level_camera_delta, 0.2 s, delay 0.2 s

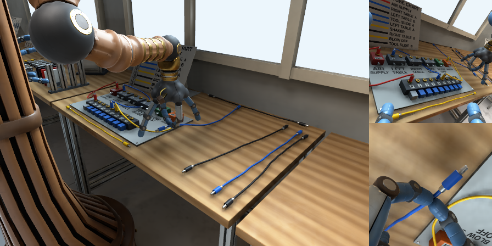R -52 436 870, 0 100 0, -53 0 85, 0, tips 0 -9 166, 122 0 174, 0 10 166, -121 0 174. L -664 260 1171, 98 -2 19, 5 -95 -32, 195, tips 0 110 179, 110 0 179, 0 -109 179, -109 0 179. Camera 505, 0 44 90, 100 0 0

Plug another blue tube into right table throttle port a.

R503488506500501500500t500508494i500500500m500491493r500500500 L500500500500500500500t500501500i500500500m500500500r499500500
